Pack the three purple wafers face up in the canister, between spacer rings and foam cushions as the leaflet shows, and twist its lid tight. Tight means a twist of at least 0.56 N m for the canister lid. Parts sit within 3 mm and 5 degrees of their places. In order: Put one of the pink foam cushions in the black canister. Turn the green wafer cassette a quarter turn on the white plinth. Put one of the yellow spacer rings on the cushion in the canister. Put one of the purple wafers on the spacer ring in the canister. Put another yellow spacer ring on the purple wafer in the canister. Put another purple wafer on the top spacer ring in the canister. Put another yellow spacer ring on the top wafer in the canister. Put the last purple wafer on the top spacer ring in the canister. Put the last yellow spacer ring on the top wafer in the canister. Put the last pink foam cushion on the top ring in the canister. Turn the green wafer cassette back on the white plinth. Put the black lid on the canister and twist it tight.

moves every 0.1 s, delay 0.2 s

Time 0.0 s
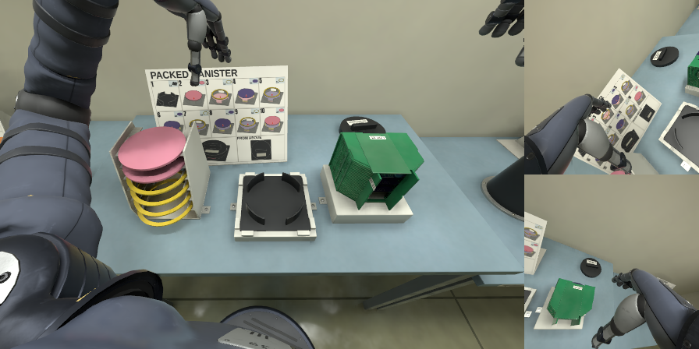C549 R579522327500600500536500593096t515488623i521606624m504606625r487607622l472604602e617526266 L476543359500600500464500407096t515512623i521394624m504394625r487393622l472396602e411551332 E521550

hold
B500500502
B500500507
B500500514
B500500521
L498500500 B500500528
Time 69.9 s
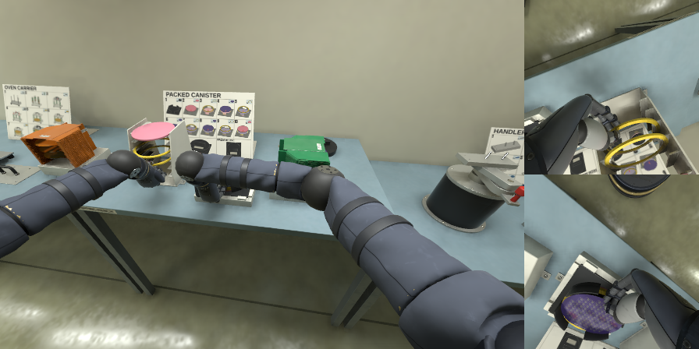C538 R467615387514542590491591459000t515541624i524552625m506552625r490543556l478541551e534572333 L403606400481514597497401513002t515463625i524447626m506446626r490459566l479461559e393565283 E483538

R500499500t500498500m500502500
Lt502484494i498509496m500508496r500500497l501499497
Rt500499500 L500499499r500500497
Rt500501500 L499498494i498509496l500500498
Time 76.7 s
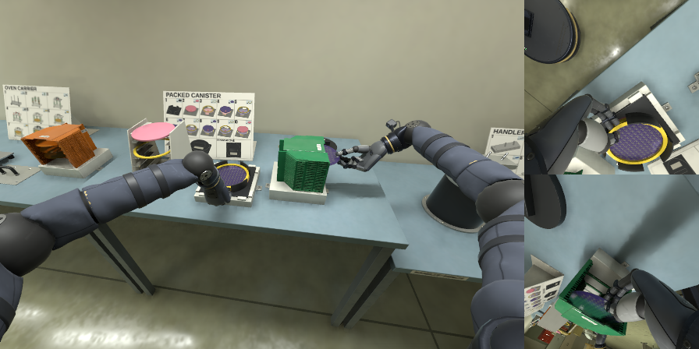C538 R569595401401500513500600500000t515542624i523553625m506553625r491540560l479539554e610565313 L467615383515544589502410544008t515465624i524442625m506441626r490459560l479461554e410565295 E483538

R533499486501511500500 L486488480502498501500r500500502l500500502e479490489
R532497482500515500500m500491495r500501499l500501499 L474486482505496501500l501500502
R531493480500518500500 L462487489508494501500r500500501
R527489482500518500500 L454490497509492501500
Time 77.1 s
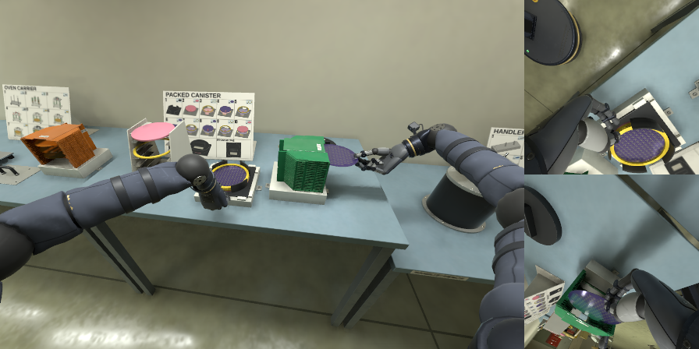C538 R584595397402500522500600500000t515542624i523553625m506553625r490541558l479540552e617564306 L464613376514543589502410543011t515466625i524440625m506440626r490460565l478461558e404563291 E483538

R515473488500516500500t501516494r500501499l500501499 L451491504509491501500
R501459495500514500500 L450491508509491502500
R484456498500514500500 L451491512508491502500
R470463497500514500500 L451491515507492501500e487496488
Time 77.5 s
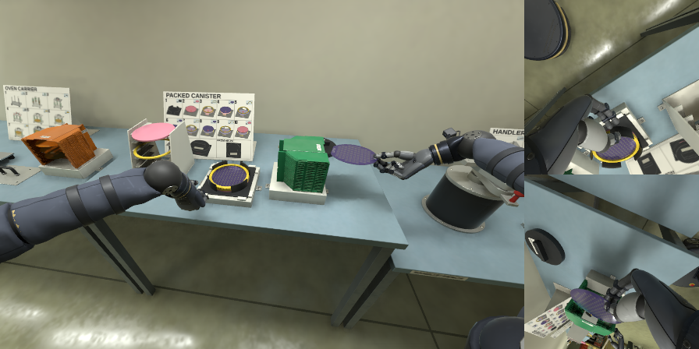C538 R595589391411500546500600500000t515542624i523553625m507552625r490541557l478541552e629559288 L445608375503531595500405531012t515467625i524440625m506440626r490460566l479461559e391563283 E483538

R458478496500514500500e504497487 L454490520506492501500
R451491496500514500500 L456490524505492501500
R446498496500513501500 L460492525505493501500
R445503495499512501500 L462495522504494500500
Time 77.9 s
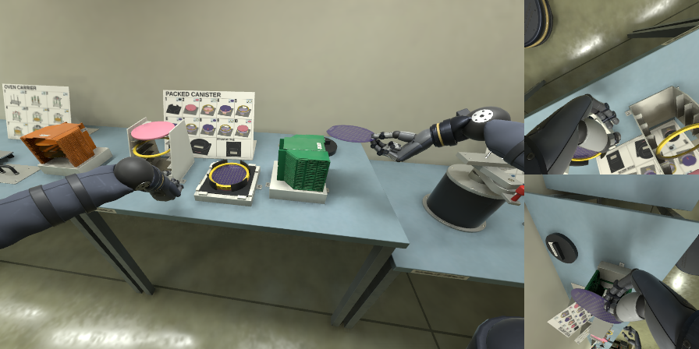C538 R585573391423500564501600500000t515542624i523553625m507552625r490542556l478542551e632556281 L424602382491521597499402521012t515467625i524440625m506440626r490460566l479461559e386560278 E483538

R445501494499512500500 L470494517503495500500
R445500494500512500500 L480496511502496500500
R445501493500513500500e486505532 L490498506
R446502494499514501500e480506539
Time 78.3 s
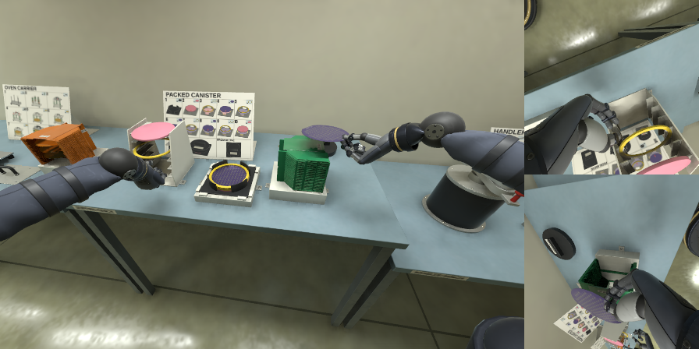C538 R562573389436501577501600500000t515542624i523553625m507552625r490542556l478542551e631557284 L408599391482515597497401515012t515467625i524440625m506440626r490460566l479461559e387561278 E483538

R446503495499515500500e472508546
R447504496498515500500e463510551
R446503497498516500500e453509554
R445504497498516500500e443508554
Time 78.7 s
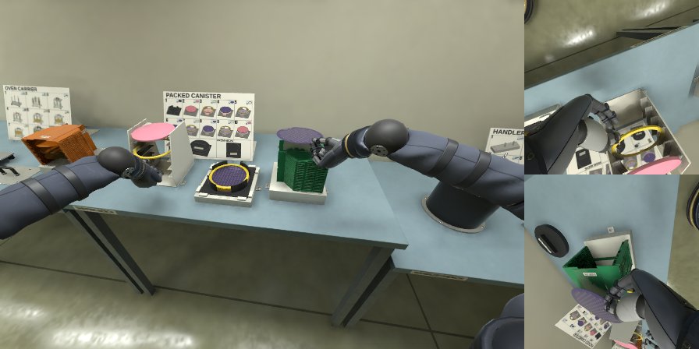C538 R538575387452502588501600499000t515542624i523553625m507552625r490542556l478542551e622560301 L405599393480514597497401514012t515467625i524440625m506440626r490460566l479461559e387561279 E483538

R444504497498516500500e436505550
R445504497497516499500
R447507498497516499500
R448512499497515500500
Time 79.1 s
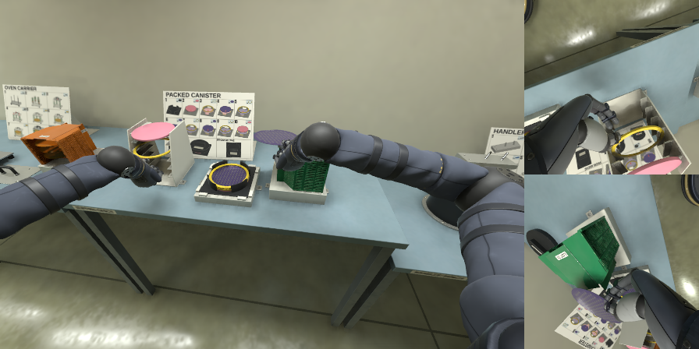C538 R516576386474505596501600495000t515542624i523553625m507552625r490542556l478542551e599563323 L405599392480514597497401514012t515467625i524440625m506440626r490460566l479461559e387561278 E483538

R449518499497513500500
R451524499497512500500e436504511
R455530500497510500500e444500505
R459533502497508500500e450501501
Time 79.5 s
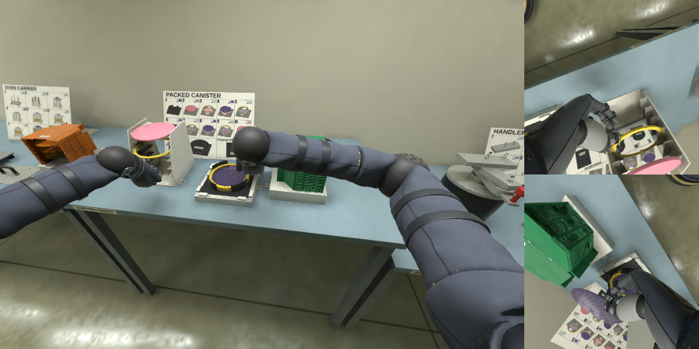C538 R494581386496509599500600491000t515542624i523553625m507552625r490542556l478542551e568565335 L405599392480514597497401514012t515467625i524440625m506440626r490460566l479461559e387561279 E483538

R462534503497506500500e454506497
R465533503496505500500e457504495
R473525503497504501500e467500495
R482519501498502501500
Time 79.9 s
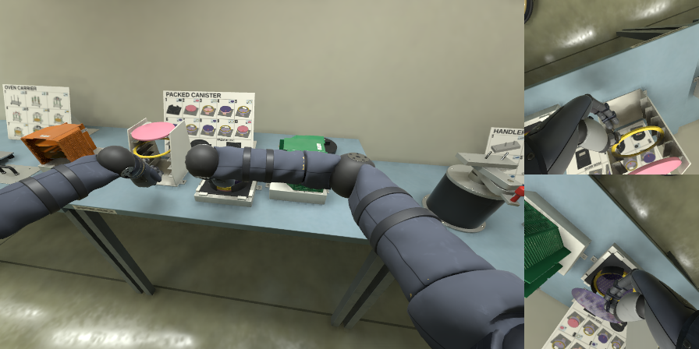C538 R476595387510513599499599487000t515542624i523553625m507552625r490542556l478542551e545566336 L405599392480514597497401514012t515467625i524440625m506440626r490460566l479461559e387561279 E483538

R492510500
R498503500499500500500
R501500500500500500500
hold
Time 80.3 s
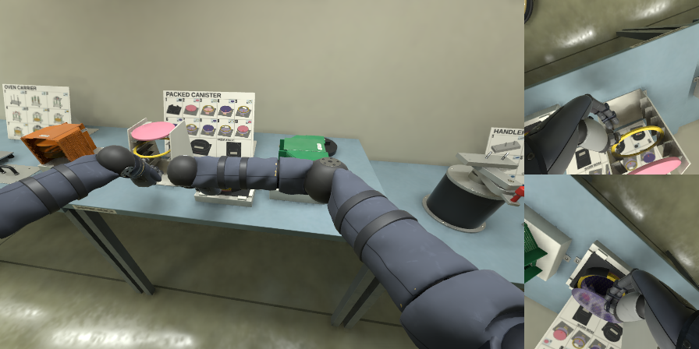C538 R468603387514516598498599484000t515542624i523553625m507552625r490542556l478542551e535567334 L405599392480514597497401514012t515467625i524440625m506440626r490460566l479461559e387561278 E483538

R500500500
hold
R500501500 L500500501
R500505500500499496500 L499500507
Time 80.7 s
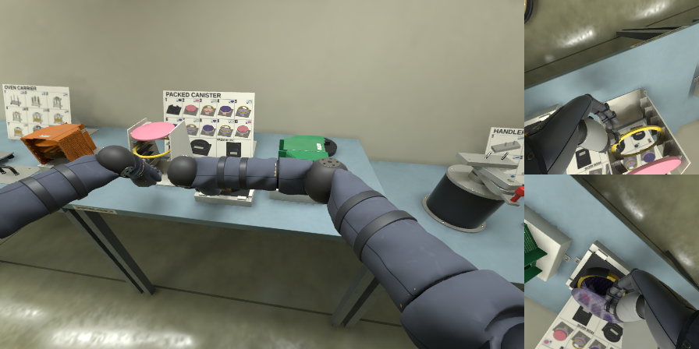C538 R468603387514516598498599484000t515542624i523553625m507552625r490542556l478542551e534567334 L405599392480514597497401514012t515467625i524440625m506440626r490460566l479461559e387561279 E483538

R500510500500499492500 L498500514
R499513500 L497500518
R499513500499500498500 L497500519
R500512500496500500500 L498499516
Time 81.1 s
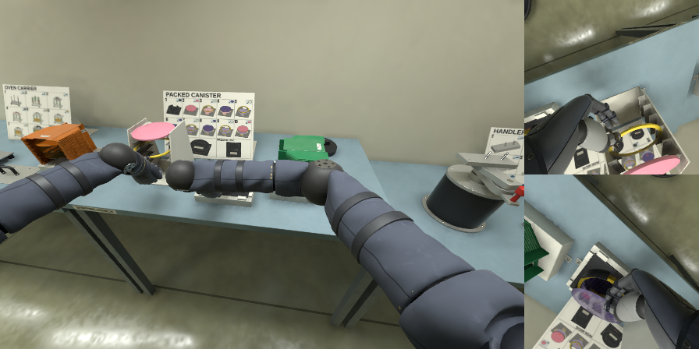C538 R467606387514515598505599484000t515542624i523553625m507552625r490542556l478542551e533568333 L404599397480514597497401514012t515467625i524440625m506440626r490460566l479461559e389561281 E483538

R500509500492500501500 L499498511t500494500i500505500m500505500
R500507499487500502500 L499499505t500493500m500506500
R500505499485500502500 Lt500493500i500506500m500506500
R500504500485500502500 Lt500494499i499506500m500506499
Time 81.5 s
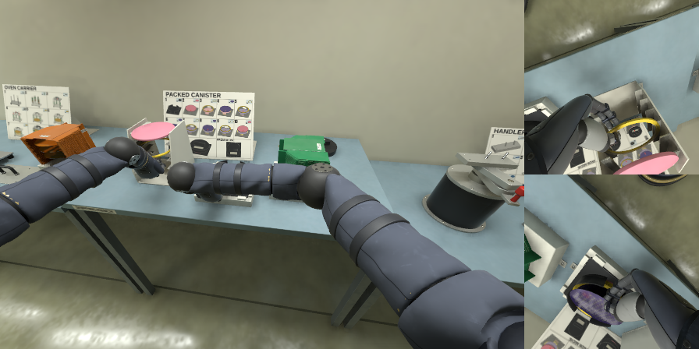C538 R467611387514524596504597475000t515542624i523553625m507552625r490542556l478542551e531570332 L403598403480514597497401514007t515464625i524442626m507443626r490460566l479461559e394561285 E483538

R500503501487500502500t501512495i499495498m499494497r500501500 Li499502500m500502499
R500502501492500502500t500504499i500498500m499498499 Lt501489496i499503498m499505497r500500499
R500500500t500499500i500501500m500501500r500499500 L500499499t502483494i498505497m499507496r500500497l500500498
Rt500498500i500502499m500502499r500499500 L499498495t502480492i498508496m499509495
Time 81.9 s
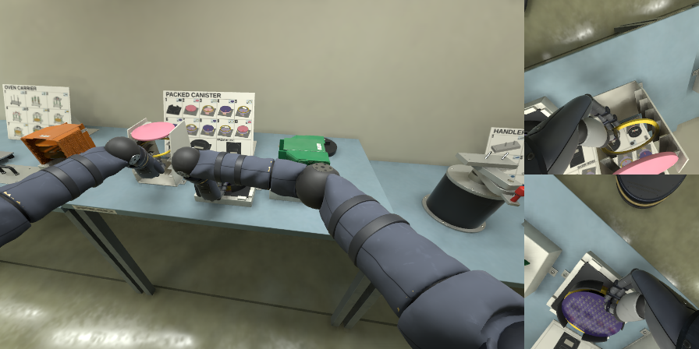C538 R467614387513543589502590456000t515542624i523554625m507553625r490542556l478542551e531570332 L403599403480514597497401514001t515461625i524445626m507445626r490460566l479461559e395561285 E483538

Rt500497500i500503499m501503499 L498497490r500500497l501500497
R500500497 L497497483m499510495r500500497
R500500494t500498500m500501500 L496497477t502482493l501499498
R500501493i500499500 L495498468r500500497l500500498
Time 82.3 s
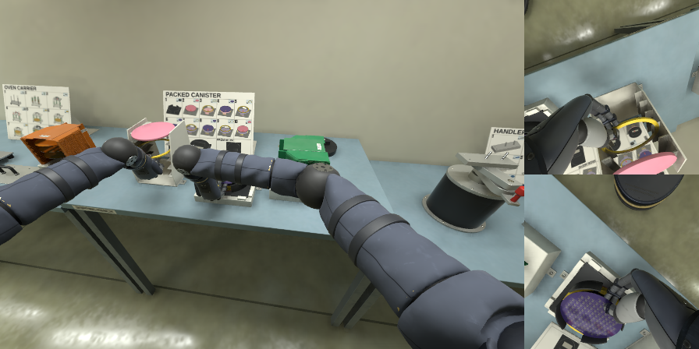C538 R467614387513544589501589455002t515539624i523557625m507556624r490542556l478542551e531570332 L403598400480514597497401514000t515459625i523445625m506445626r490460563l479461556e393561284 E483538

R500501493i500498500 L494498460
R499501493 L493499455r500499497l500500498
R499500493t500499500r500500501l500499501 L494499453e473497462
R498497488i500500501m500501501r500498503 L500500455500502500500e478496466
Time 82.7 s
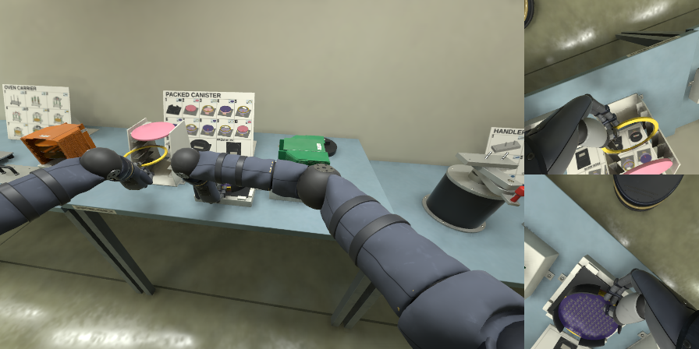C538 R467614384513544589501589455003t515538624i524556625m507556625r490542556l478542551e531570332 L400597385480514597497401514000t515459625i523445625m506446626r490460560l479461554e383561273 E483538

R499492483t500499500i500501501m499501501r500499506l501498505 L510501459500503500500r500499498l500499498
R506485481502498500500r500499504l500499504 L528502471500506500500
R514476482504496501500r500500503l500499503 L543502483499508500500
R526471489506495502500r500500502l501498503 L551503491498510500500r499499499l500499499
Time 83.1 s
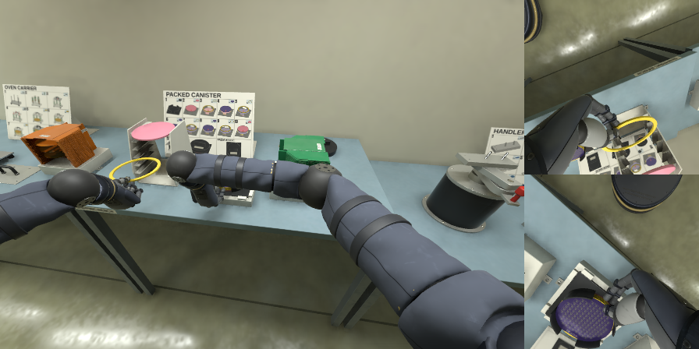C538 R467612378513544589501590456005t515537624i524557626m507557625r491540560l479540554e532570333 L403597367483514598498401514000t515459625i523445625m506446626r490459557l479460552e373560259 E483538

R535467496508493502500l501499503 L552502496498510500500e510499518
R537465498509492502500r500500502 L552502503498509500500e516498526
R537464497508492502500r500500502 L552503510498508500500e521499532
R537465498508492502500l500500501 L549504518497506500500
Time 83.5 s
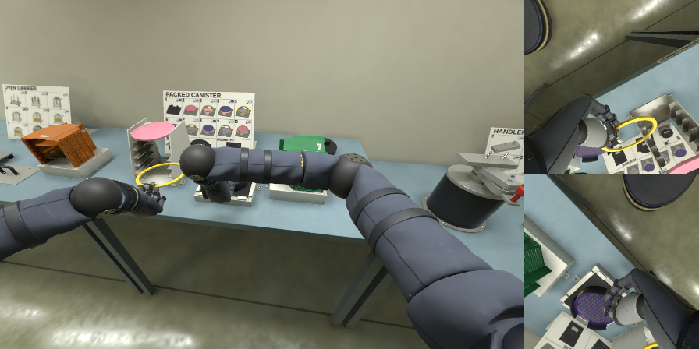C538 R478599374503534594503594466005t515537624i524557626m506557626r491540563l479538558e546566336 L424599363497516599500401516000t515459625i523445625m506446626r490458556l478459551e375561262 E483538

R538468499507492502500r499500502l500500501 L546504525497505500500
R540467501506492501500 L545502530497505500500
R542469502505491501500 L544504530497505500500
R543469503503490501500 L543504529497505500500e539499531
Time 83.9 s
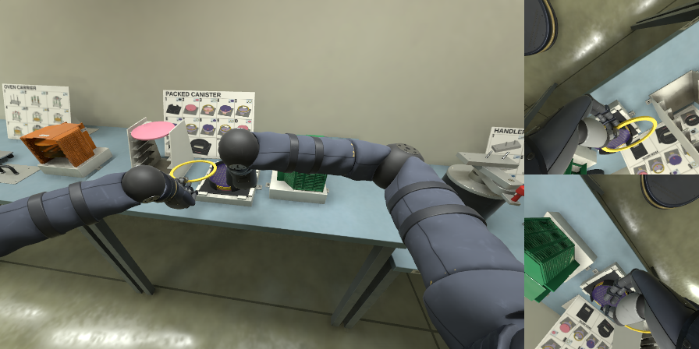C538 R493583373490524597503597477005t515537624i524557626m506557626r490540565l479539559e568560335 L446600372506520598501402520000t515459625i523445625m506446626r490458556l478458551e386560277 E483538

R544471504501489500500 L540505526497504500500e538497527
R545472506499488499500 L531504520498503500500e531498520
R545473508498488499500 L521503514498503501500e522503512
R544472509498488499500 L510499508e512501506
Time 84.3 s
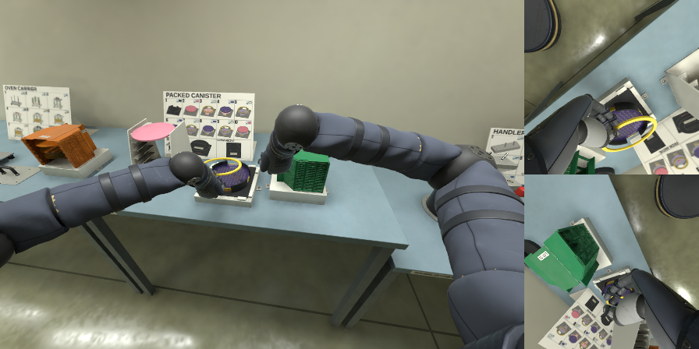C538 R511571375474520595506598481005t515537624i524557626m506557626r490540566l479539559e591555328 L464603384512525596503403525000t515459625i523445625m506446626r490458556l478458551e402560291 E483538

R544475507498488499500
R543476506498489499500
R540477506498490499500
R531482505498492499500 Lt501482493r500499500
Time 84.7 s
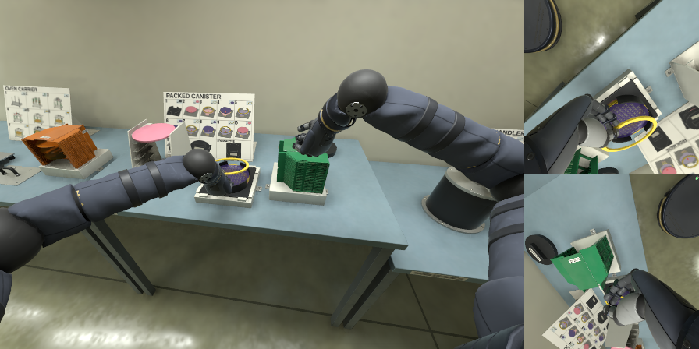C538 R530561378458523588511597479005t515537624i524557626m506557626r490540566l479539559e610554315 L468604387514526595504404526000t515459625i523445625m506446626r490458556l478458551e409562294 E483538

R520488503499494500500
R509494501
hold
hold
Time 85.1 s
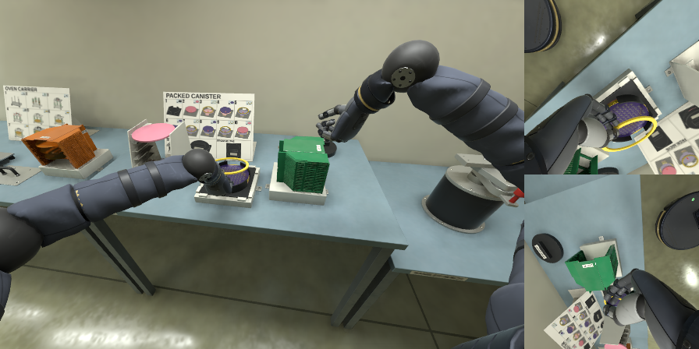C538 R542554379449525582513597478005t515537624i524557626m506557626r490540566l479539559e617553306 L467604387514526596504404526000t514459625i523445625m506446626r490457556l478458551e408562294 E483538

R500500500
hold
L500503500
L499508500499500501500
L499513500
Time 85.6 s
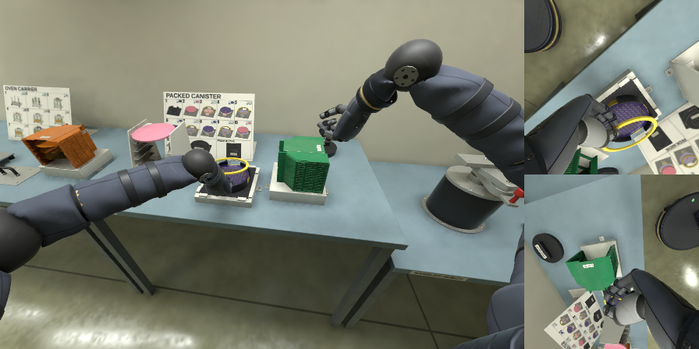C538 R542554379449525582513597478005t515537624i524557626m506557626r490540566l479539559e618553306 L468604387514526596504404526000t514459625i523445625m506446626r490457556l478458551e408562294 E483538

L500514499499500501500
L500513499497500501500
L499511500494500501500
L499510500490500501500
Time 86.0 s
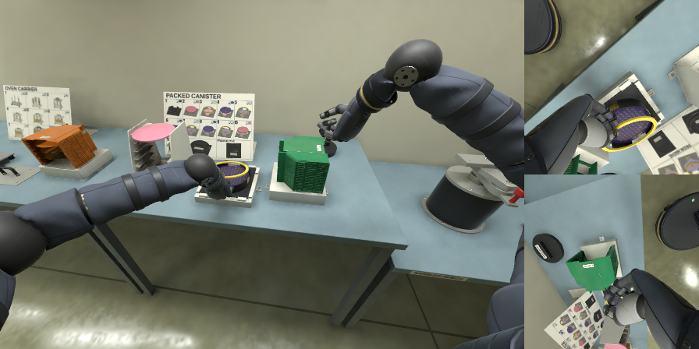C538 R542554379449525582513597478005t515537624i524557626m506557626r490540566l479539559e618553306 L467609387513528595506404527000t514459625i523445625m506446626r490457556l478459551e409564294 E483538

L500509500488500502500
L500505500491500502500t500491497i499504499m500505498
Lt500501500i500501500m500501500
Lt500502500i500499500m500499500
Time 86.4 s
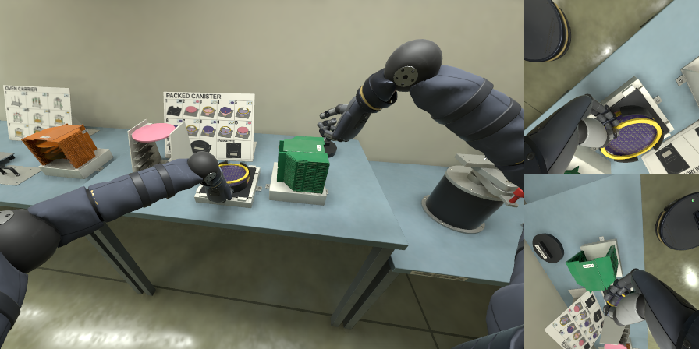C538 R542554379449525582513597478005t515537624i524557626m506557626r490540566l479539559e618553306 L467614387513540591508408539000t514459625i523445625m506445626r490457556l478459551e413564296 E483538

L500499500499500500500t500503500i500498499m500498499
L500500499t500503500i500496499m500496499
L500500496t500503500
L499501494t500504500r500500501l500500501
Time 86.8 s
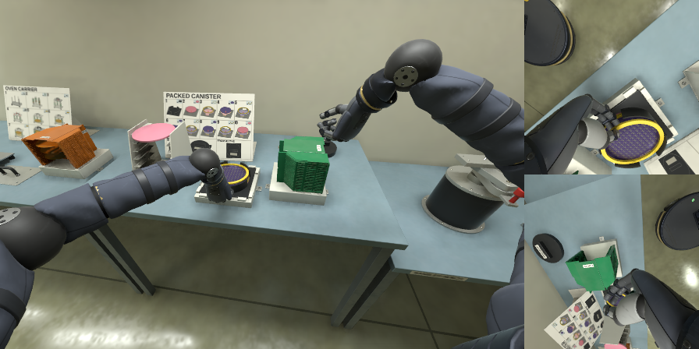C538 R542554379449525582513597478005t515537624i524557626m506557626r490540566l479539559e618553306 L467614386512544589508410543003t514462625i523443625m506444626r490457556l478459551e414564297 E483538

L499500493t500502500i500501501r500501502
L498501493
L499501494r500500502l501502502
L499500492t501500500r500500503l501501503
